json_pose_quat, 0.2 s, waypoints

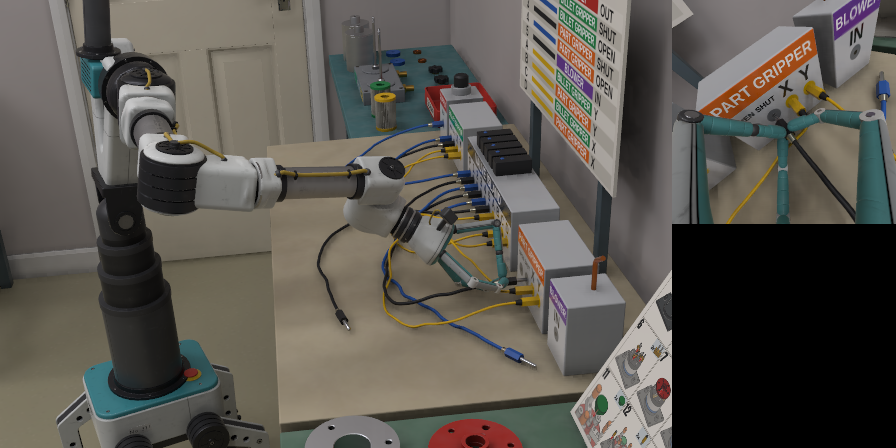R 544 -732 41, 69 -53 -49, -66 -20 -72, 7, tips 0 -4 163, 12 5 168, -12 5 168. Base. Camera -253 -1905 877, 33 83 -45, 91 -40 -6
{"arm": {"position": [0.544, -0.732, 0.041], "rotation": [0.081, -0.593, 0.628, -0.497], "gripper": 0.007, "thumb": [0.000, -0.004, 0.163], "index": [0.012, 0.005, 0.168], "middle": [-0.012, 0.005, 0.168]}, "base": [0.000, 0.000, 0.000]}

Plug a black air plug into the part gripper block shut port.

{"arm": {"position": [0.545, -0.732, 0.041], "gripper": 0.000, "thumb": [0.000, -0.002, 0.162], "index": [-0.001, 0.000, 0.161], "middle": [0.001, 0.000, 0.161]}}
